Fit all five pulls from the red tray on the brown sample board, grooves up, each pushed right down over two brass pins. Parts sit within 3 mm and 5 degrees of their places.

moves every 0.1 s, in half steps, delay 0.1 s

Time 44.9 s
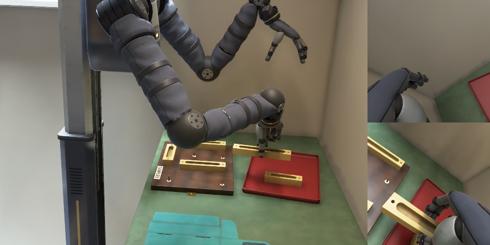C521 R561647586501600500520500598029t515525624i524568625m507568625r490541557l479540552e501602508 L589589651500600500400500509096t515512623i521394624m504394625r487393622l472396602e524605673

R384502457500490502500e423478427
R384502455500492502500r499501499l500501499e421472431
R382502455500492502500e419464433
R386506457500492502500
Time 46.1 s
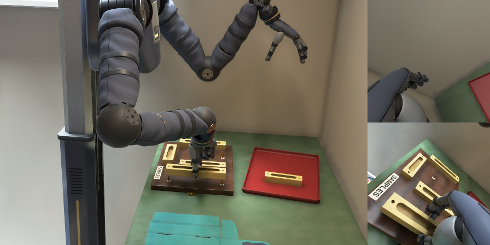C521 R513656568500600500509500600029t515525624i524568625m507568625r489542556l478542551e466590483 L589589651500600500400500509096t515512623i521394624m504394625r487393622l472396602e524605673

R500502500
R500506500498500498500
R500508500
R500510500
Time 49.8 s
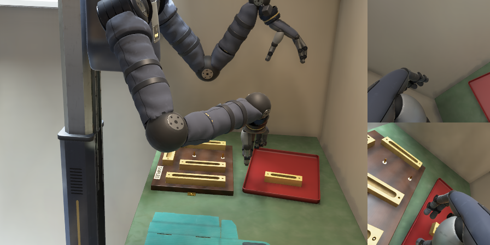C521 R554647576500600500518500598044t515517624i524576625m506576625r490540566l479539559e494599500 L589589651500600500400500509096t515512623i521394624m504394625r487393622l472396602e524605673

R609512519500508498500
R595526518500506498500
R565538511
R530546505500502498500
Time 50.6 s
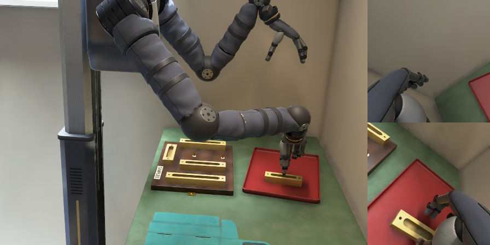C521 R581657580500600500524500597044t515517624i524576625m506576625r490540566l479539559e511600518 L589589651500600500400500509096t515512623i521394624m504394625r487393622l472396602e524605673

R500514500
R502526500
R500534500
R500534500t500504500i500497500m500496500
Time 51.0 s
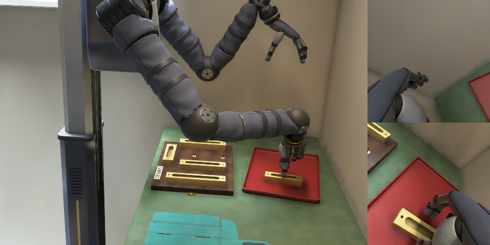C521 R581660580500600500524500597044t515517624i524576625m506576625r490540566l479539559e510601519 L589589651500600500400500509096t515512623i521394624m504394625r487393622l472396602e524605673

R500530500t500505500i500496500m500495500
R500522500t500505500i500496500
Rt500504500i500496500m500495500
Rt500504500i500496500m500495500
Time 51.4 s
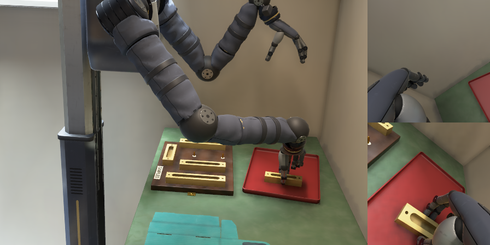C521 R582666580500600500524500597036t515521624i524572625m506572625r490540566l479539559e510602521 L589589651500600500400500509096t515512623i521394624m504394625r487393622l472396602e524605673

R500500500t500504500i500496500
Rt500499500i500496500m500501500
Rt500505499i500499500m500498499
R500498500t501513497i499496499m500494498r500501498l500500498
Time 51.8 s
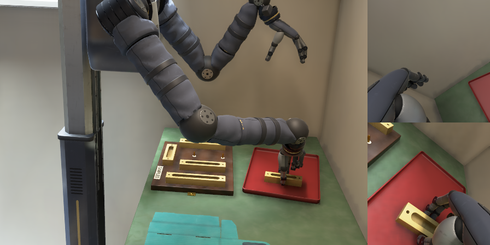C521 R582666580500600500524500597032t515522625i524569625m506569625r490540566l479539559e510602521 L589589651500600500400500509096t515512623i521394624m504394625r487393622l472396602e524605673

R500494500t502521494i499493498m500491497r500500497
R500478500t502521495i499491498m499490497l501500497
R498458500r500500497
R488432507t501519495i499490498m499489497r500500497l501501497
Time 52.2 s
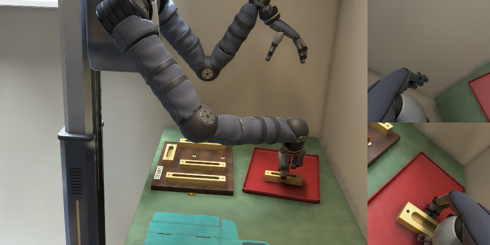C521 R581664580500600500524500597029t515525624i524569625m507569625r490540564l479539557e510602520 L589589651500600500400500509096t515512623i521394624m504394625r487393622l472396602e524605673

R475418517500498500500
R442432537500494500500r500500497l500500498
R412456554500492500500l500500498
R395480563500492502500
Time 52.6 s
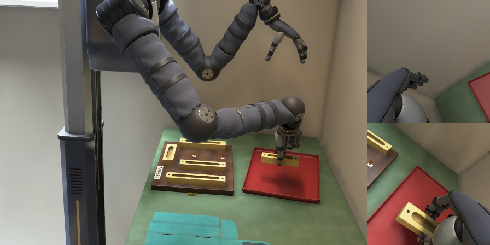C521 R578651583501600500523500597029t515525624i524569625m506569625r490540561l479540555e509600514 L589589651500600500400500509096t515512623i521394624m504394625r487393622l472396602e524605673

R393492567500492502500r500501497l500501498
R391500567500490500500
R391500567502490500500e472524507
R393502567502490502500r500501499l500501499e475524513
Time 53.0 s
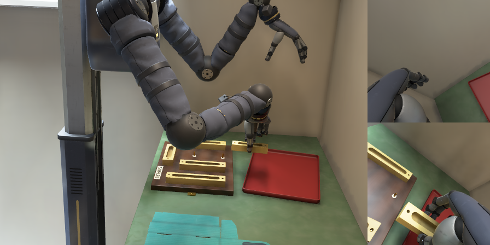C521 R556647596500600499517500599029t515525624i524569625m506569625r490540558l479540552e501604513 L589589651500600500400500509096t515512623i521394624m504394625r487393622l472396602e524605673

R395504565500492502500e475528523
R404514558500494500500e471530527
R422526547500494500500r500501499
R453538528
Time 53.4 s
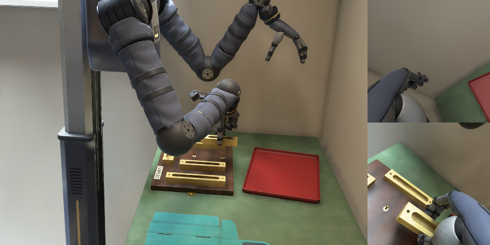C521 R533648610500600500511500599029t515525624i524569625m506569625r490541557l478542551e496610518 L589589651500600500400500509096t515512623i521394624m504394625r487393622l472396602e524605673

R482542511
R498528500
hold
hold
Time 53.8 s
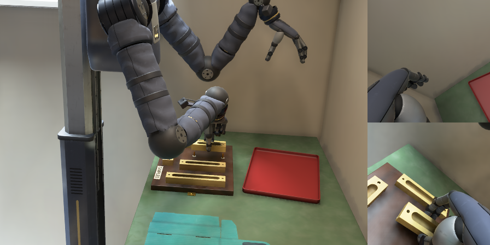C521 R525656615500600500509500600029t515525624i524569625m506569625r490542556l478542551e492613520 L589589651500600500400500509096t515512623i521394624m504394625r487393622l472396602e524605673

R500500500
hold
R500504498502500500500
R500506498504500500500
R500508498
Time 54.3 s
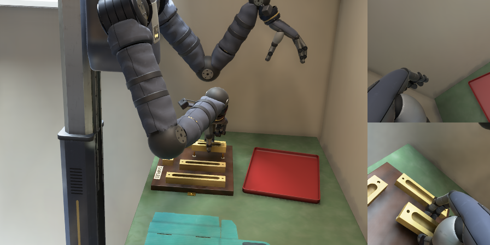C521 R525656615500600500509500600029t515525624i524569625m506569625r490542556l478542551e491613520 L589589651500600500400500509096t515512623i521394624m504394625r487393622l472396602e524605673

R500508500
R500510500
R500512500
R500512500
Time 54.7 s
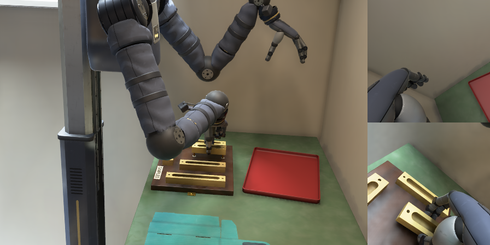C521 R525658615500600502509498600029t515525624i524569625m506569625r490542556l478542551e490614519 L589589651500600500400500509096t515512623i521394624m504394625r487393622l472396602e524605673

R500510500
hold
hold
hold
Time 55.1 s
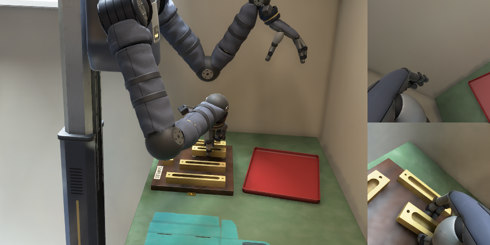C521 R525660615500600502509498600029t515525624i524569625m506569625r490542556l478542551e490614520 L589589651500600500400500509096t515512623i521394624m504394625r487393622l472396602e524605673

R500506500
R500512500
R498512500
R498510500
R500508500
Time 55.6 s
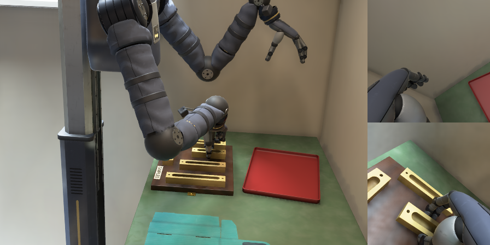C521 R525662615500600501509499600029t515525624i524569625m506569625r490542556l478542551e489614520 L589589651500600500400500509096t515512623i521394624m504394625r487393622l472396602e524605673

R500506500t500514496i499493498m500492497r500501500
R500504500t500505499i500498499m500498499
R500500500t500499500i500501500m500501500r500499500
Rt500499500i500503500m500503500r500499500
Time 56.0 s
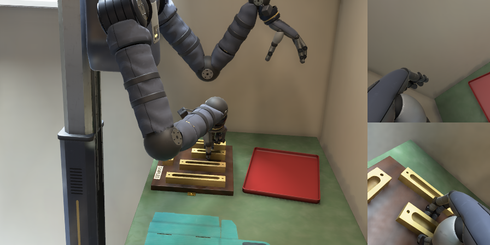C521 R525663615500600502509498600029t515524624i524568625m506568625r490543556l478542551e489614520 L589589651500600500400500509096t515512623i521394624m504394625r487393622l472396602e524605673

Rt500498500i500504500m500504500
R500500498t500497500i500505500m500505500
Rt500493500i500506500m500507500r500500503l500499501
Rt500495500m500505500r500499504l501498505
